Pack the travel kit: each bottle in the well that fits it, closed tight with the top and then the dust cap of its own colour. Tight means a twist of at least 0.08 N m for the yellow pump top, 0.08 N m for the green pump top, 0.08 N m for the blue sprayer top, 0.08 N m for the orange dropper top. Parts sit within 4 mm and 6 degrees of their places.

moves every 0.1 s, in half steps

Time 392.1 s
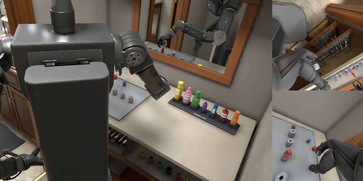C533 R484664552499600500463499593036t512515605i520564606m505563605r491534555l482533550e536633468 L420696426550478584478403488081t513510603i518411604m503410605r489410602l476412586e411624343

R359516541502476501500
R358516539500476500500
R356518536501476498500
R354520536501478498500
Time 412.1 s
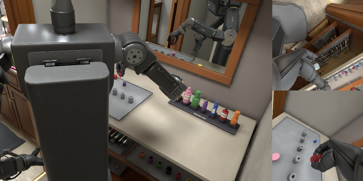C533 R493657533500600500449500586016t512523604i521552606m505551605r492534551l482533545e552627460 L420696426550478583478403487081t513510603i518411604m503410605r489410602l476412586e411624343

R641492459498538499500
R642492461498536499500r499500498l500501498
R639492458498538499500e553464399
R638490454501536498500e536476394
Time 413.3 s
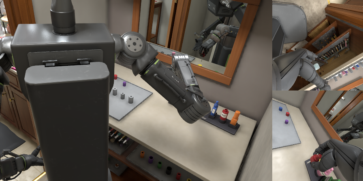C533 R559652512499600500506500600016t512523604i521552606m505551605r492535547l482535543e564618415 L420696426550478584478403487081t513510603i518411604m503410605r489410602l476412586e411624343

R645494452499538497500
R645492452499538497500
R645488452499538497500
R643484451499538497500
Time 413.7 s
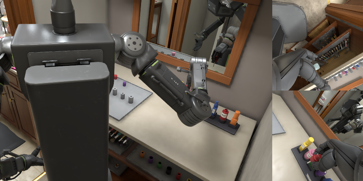C533 R585651503499600500529500596016t512523604i521552606m505551605r492535547l482535543e563617409 L420696426550478583478403487081t513510603i518411604m503410605r489410602l476412586e411624343

R643484451499540497500
R644486449499540497500
R643488451501538498500
R642494450501538498500
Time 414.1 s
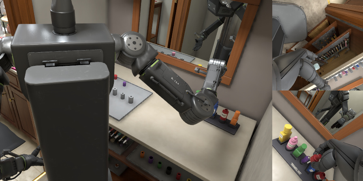C533 R608648495499600500549501587016t512523604i521552606m505551605r492535547l482535543e564615409 L420696426550478583478403487081t513510603i518411604m503410605r489410602l476412586e411624343

R638502454501530498500
R633514458499520497500
R614530465
R586544475
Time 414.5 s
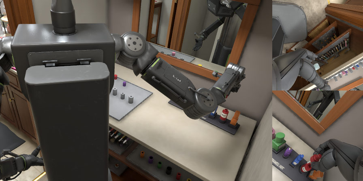C533 R629651488498600500558501582016t512523604i521552606m505551605r492535547l482535543e567612413 L420696426550478584478403487081t513510603i518411604m503410605r489410602l476412586e411624343

R553546485
R526532491
hold
hold
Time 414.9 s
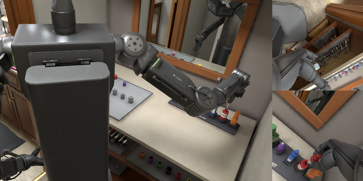C533 R634656487499600500558501581016t512523604i521552606m505551605r492535547l482535543e568612417 L420696426550478584478403487081t513510603i518411604m503410605r489410602l476412586e411624343

hold
hold
hold
Rt504517495r500501500
R497500503
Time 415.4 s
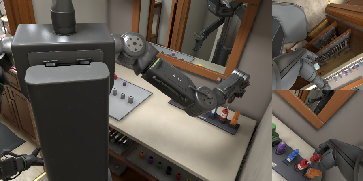C533 R634656487500600500558501581016t513523604i521552606m505551605r492536547l482535543e568612416 L420696426550478584478403487081t513510603i518411604m503410605r489410602l476412586e411624343

hold
hold
hold
R498502499506500502500
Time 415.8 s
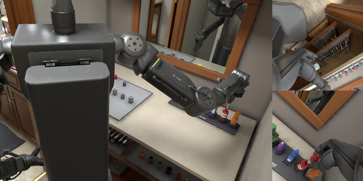C533 R634656487500600500558500581016t514523604i521552606m505551605r492536547l482535543e568612417 L420696426550478584478403487081t513510603i518411604m503410605r489410602l476412586e411624343

R498508499510500503500
R496526499e492510498
R496544499506500502500t501517495i497489496
R498556499
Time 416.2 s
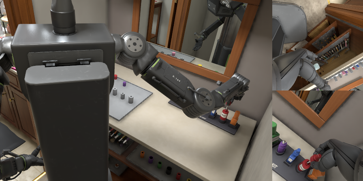C533 R634661487498600504558498581016t514523604i520552606m505551605r492536547l482535543e567614417 L420696426550478584478403487081t513510603i518411604m503410605r489410602l476412586e411624343

R500554500
R498538499
R498520499
hold
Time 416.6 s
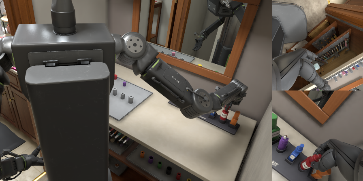C533 R634667487498600504558498581016t513523604i520552606m505551605r492536547l482535543e566616418 L420696426550478584478403487081t513510603i518411604m503410605r489410602l476412586e411624343

hold
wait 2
R497500501
R497504501t500517495m500495498
R498508499
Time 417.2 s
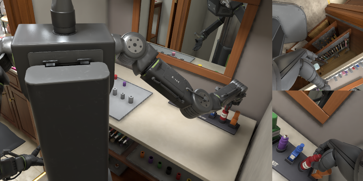C533 R634668487498600504558498581016t512523604i520552606m505551605r492536547l482535543e566616418 L420696426550478584478403487081t513510603i518411604m503410605r489410602l476412586e411624343

R498510499
R498510499
R498512499
R496512499
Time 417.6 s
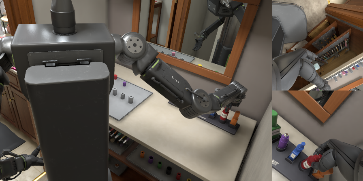C533 R634670486498600504558498581016t511523604i520552606m505552605r492536547l482535543e565617419 L420696426550478584478403487081t513510603i518411604m503410605r489410602l476412586e411624343

R497512501
R497512501
R499512502
R499514502
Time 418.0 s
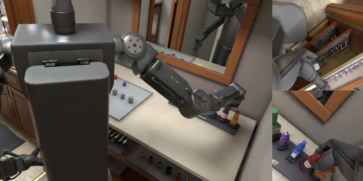C533 R634671487498600505558497581016t511523604i520552606m505551605r492536547l482535543e565618420 L420696426550478584478403487081t513510603i518411604m503410605r489410602l476412586e411624343

R500516500
R500516500
hold
R499502502
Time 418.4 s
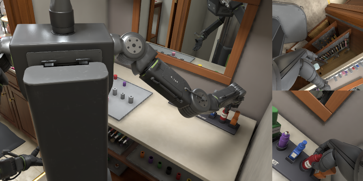C533 R634672487499600505558497581016t511523604i520551605m505551604r492536547l482535543e565618421 L420696425550478583478403487081t513510603i518411604m503410605r489410602l476412586e411624343

R500500500
Rt504517495i499490497
hold
hold
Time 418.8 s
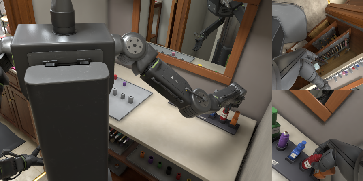C533 R634672487498600504558497581016t512523604i521551606m505551604r492536547l482535543e565618420 L420696426550478584478403487081t513510603i518411604m503410605r489410602l476412586e411624343

hold
R496500499t502513497i498493498m500496499
R496498499t500504499i499497499m500498499
R496494501t500499500i500501500m500501500
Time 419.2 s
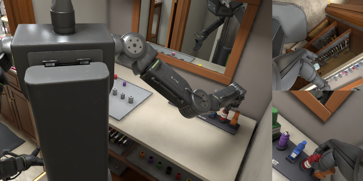C533 R634672487498600504558498581018t512522605i521552606m505552605r492536547l482535543e565618420 L420696426550478584478403487081t513510603i518411604m503410605r489410602l476412586e411624343

R497488501t500499500i500501500m500501500
R496466505t500499500i500502500m500502500
R491440508t500498500i500502500m500502500
R473414519500494500500t500495500i500507500m500506500r500499501l500500501
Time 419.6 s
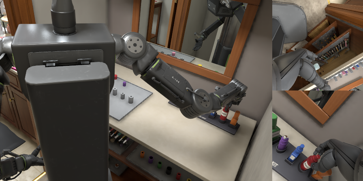C533 R634666487498600504558498581022t512520605i521555606m505554605r492536547l482535543e566616419 L420696426550478584478403487081t513510603i518411604m503410605r489410602l476412586e411624343

R449402528500488500500t501493500i499509500m500508501r500500503l501498502
R417412545498478499500t501496500r500498505l500499504
R390434557498472499500m500504500r500499503l500499503
R370464566498468499500t500501500r500498503
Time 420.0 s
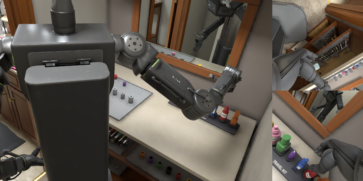C533 R623654493499600504551498586035t513515605i520563606m505562605r492535551l482533546e566614414 L420696425550478584478403487081t513510603i518411604m503410605r489410602l476412586e411624343

R363488568500466500500r500499503l500500503
R363504568500464500500m500501500
R365512568500464500500r500500502
R367512569500464500500l500500501
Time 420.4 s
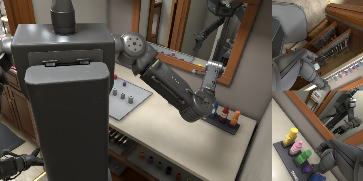C533 R600653505499600503531498595035t513516605i520563606m505563605r492533555l482533549e565616414 L420696426550478584478403487081t513510603i518411604m503410605r489410602l476412586e411624343

R366508571500464500500r500500501
R364506570499464502500e507502536
R364506570499464502500
R365506568499466502500
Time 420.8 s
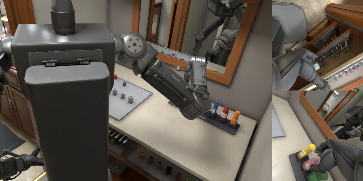C533 R578654517499600502512498599035t513516605i520563606m505563605r492533555l482533550e565617419 L420696426550478584478403487081t513510603i518411604m503410605r489410602l476412586e411624343

R368508567500466500500
R366506567500464500500
R366506565500464500500
R363508568500464500500
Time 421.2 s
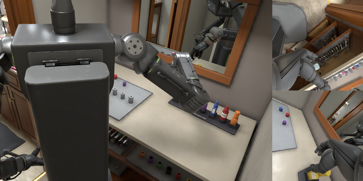C533 R557656527499600501493499600035t513516605i520563606m505563605r492533555l482533550e567617429 L420696426550478584478403487081t513510603i518411604m503410605r489410602l476412586e411624343

R362508572500466500500
R361508574500466500500
R364506572500466500500
R365504568500464500500
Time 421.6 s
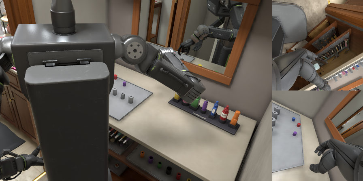C533 R535657539500600500474500597035t513516605i520563606m505563605r492533555l482533550e566617444 L420696426550478584478403487081t513510603i518411604m503410605r489410602l476412586e411624343

R366504565502464501500
R366508565502464501500
R366516565502466501500
R369532563500466500500
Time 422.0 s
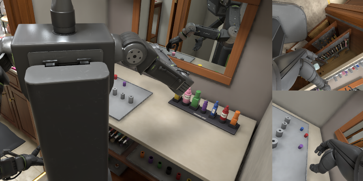C533 R514659550500600500456500590035t513516605i520563606m505563605r492533555l482533550e558620460 L420696426550478584478403487081t513510603i518411604m503410605r489410602l476412586e411624343

R378550560500466500500
R398576551500474500500
R420596542
R448604524
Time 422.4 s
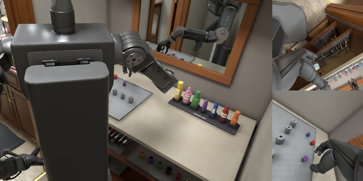C533 R498672558500600499444501583035t513516605i520563606m505563605r492533555l482533550e544626472 L420696426550478584478403488081t513510603i518411604m503410605r489410602l476412586e411624343

R470596509
R485566500
hold
hold
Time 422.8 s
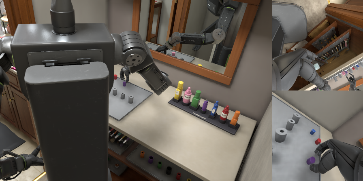C533 R496682559500600499444501583035t513516605i520563606m505563605r492533555l482533550e537629473 L420696426550478584478403488081t513510603i518411604m503410605r489410602l476412586e411624343

hold
R501500498
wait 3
R501500496
hold
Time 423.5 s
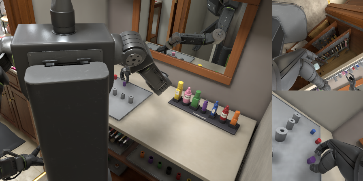C533 R496683559500600500444500583035t513516605i520563606m505563605r492533555l482533550e537630472 L420696426550478584478403487081t513510603i518411604m503410605r489410602l476412586e411624343

hold
hold
hold
R498510499
R497522501
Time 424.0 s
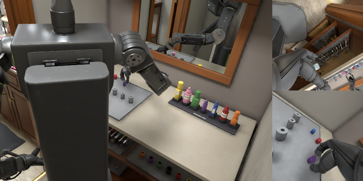C533 R496683559500600499444500583035t513516605i520563606m505563605r492533555l482533550e538630472 L420696426550478584478403487081t513510603i518411604m503410605r489410602l476412586e411624343

R497530501
R497528501502500501500
R500520500
hold
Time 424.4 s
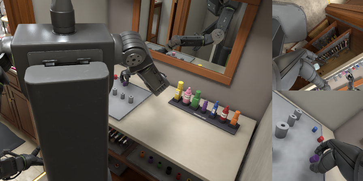C533 R496688559500600500444500583035t513516605i520563606m505563605r492533555l482533550e536631472 L420696426550478584478403488081t513510603i518411604m503410605r489410602l476412586e411624343

R499502497
hold
R499498497
hold
Rt500505500i500493499m500495500
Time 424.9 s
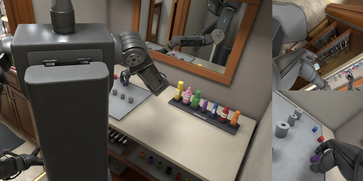C533 R496688559500600500444500583035t513516605i520563606m505563605r492533555l482533550e536631472 L420696426550478584478403487081t513510603i518411604m503410605r489410602l476412586e411624343

hold
Rt500505500i500494500m500495500
Rt500505500i500495500m500495500
Rt500505500i500495500m500495500
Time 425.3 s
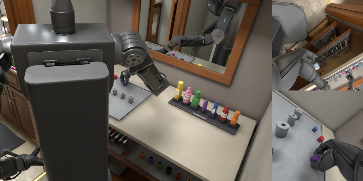C533 R496688559500600500444500583020t513523605i520554605m505556605r492533555l482533550e536631472 L420696426550478584478403487081t513510603i518411604m503410605r489410602l476412586e411624343

Rt500504500i500494500m500495500
Ri500497500m500495500
Rt500500499i499500500m500495500
R503484499t500506499i499497499m500499499
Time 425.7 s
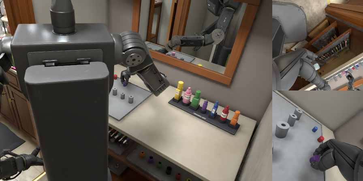C533 R496688559500600500444500583017t513523605i520553606m505551606r492533555l482533550e536631472 L420696426550478584478403487081t513510603i518411604m503410605r489410602l476412586e411624343

R505460497t501514496i499493498m500497498r500501498l501500499
R522432490500504500500t501515496i499492498m500496498r500500497l501500498
R548412480500512500500t501515495i499491497m500494497
R576410465500520500500t501516495i498490497m500493497r500500498l501500498
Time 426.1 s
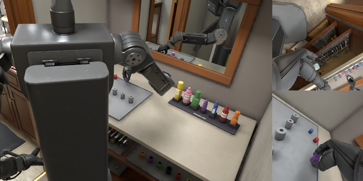C533 R500678557500600500447500585014t512526604i521552606m505552605r492534553l482533548e541629471 L420696426550478584478403488081t513510603i518411604m503410605r489410602l476412586e411624343

R599422452500526500500t502517494i498489496m499492496r500500498l500500498
R612438443500530500500t502519493m499491496r500500498e588464429
R621446437498532499500t503520493i498489496r500500498l500500498e586460422
R621452437498534499500r500500498
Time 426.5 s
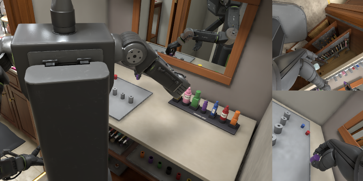C533 R519667548500600501462499592013t512526604i521551606m504551605r492534550l482533545e555623460 L420696426550478584478403487081t513510603i518411604m503410605r489410602l476412586e411624343

R620458439498534499500i497488496r500500498l500501498
R619464441500534500500
R624466441498534499500
R624464439498534499500t502520493r499501499l500501499
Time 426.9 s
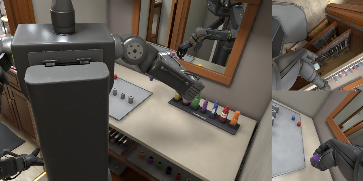C533 R538661539499600501480499598013t513526604i520551606m504551604r492534549l482534544e566616446 L420696426550478584478403487081t513510603i518411604m503410605r489410602l476412586e411624343

R626460439499534497500
R624458439499534497500
R624460441499534497500
R624464441499534497500r500501499
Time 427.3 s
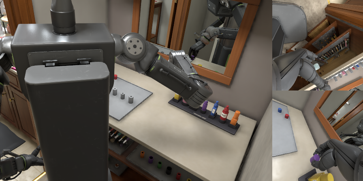C533 R558655529499600501498499600013t513526604i520552606m504551604r491534548l482535543e569613433 L420696426550478583478403487081t513510603i518411604m503410605r489410602l476412586e411624343

R626468439499534497500
R629470438499536497500
R629470438498536499500
R627470437498536499500
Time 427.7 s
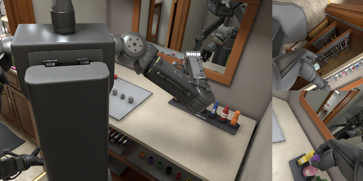C533 R579650519499600500518500598013t513526604i520552606m504551604r491535547l482535543e569613423 L420696426550478584478403487081t513510603i518411604m503410605r489410602l476412586e411624343

R626472433498534499500
R624482432499534497500
R624500434499534497500t501520493r500501500
R614528444501530498500
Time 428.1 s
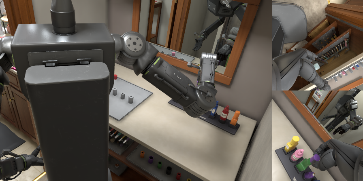C533 R596647510500600500533500594013t513526604i520552606m504551604r491535547l482535543e568613417 L420696426550478584478403487081t513510603i518411604m503410605r489410602l476412586e411624343

R597562453501524498500
R571584468
R544592480
R522574490
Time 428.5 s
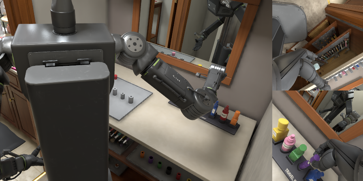C533 R610660503500600500543500590013t512526604i520551606m504551605r492536547l482535543e566615417 L420696426550478584478403487081t513510603i518411604m503410605r489410602l476412586e411624343

R508546496
R501520498
hold
hold
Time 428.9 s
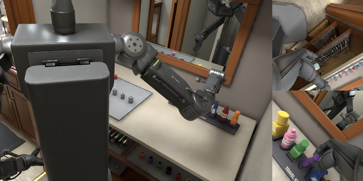C533 R611664503500600500543500590013t512526604i520551606m504551605r492536547l482535543e565617417 L420696426550478584478403487081t513510603i518411604m503410605r489410602l476412586e411624343

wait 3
R497498503
R495498503
hold
hold
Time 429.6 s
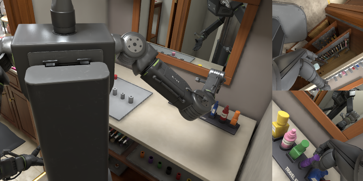C533 R611664503500600500543499590013t512526604i520551606m504551605r492536547l482535543e565617417 L420696426550478584478403487081t513510603i518411604m503410605r489410602l476412586e411624343

hold
Rt501520493i498488495m501493497
R500500500509500505500
R500500500516502509500
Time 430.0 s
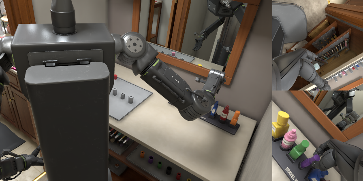C533 R611664503499600502543498590013t511526604i520551605m506552605r492536547l482535543e565617417 L420696426550478584478403487081t513510603i518411604m503410605r489410602l476412586e411624343

R502504501516502509500
R502506501
R499510502504500501500
R499510502
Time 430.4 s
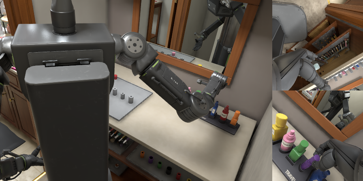C533 R611666503496600508544494590013t511526604i520551605m506552605r492536547l482535543e563619417 L420696426550478584478403487081t513510603i518411604m503410605r489410602l476412586e411624343

R497510501
R497510501
R497510501t504520493m499492497
R497512501
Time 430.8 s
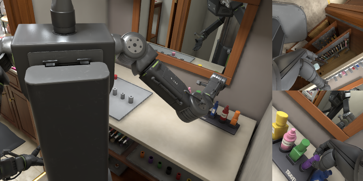C533 R611667504496600508544494590013t511526604i520551605m505552605r492536547l482535543e563620417 L420696426550478584478403487081t513510603i518411604m503410605r489410602l476412586e411624343

R499512502
R499512504
R499512504
R497516503
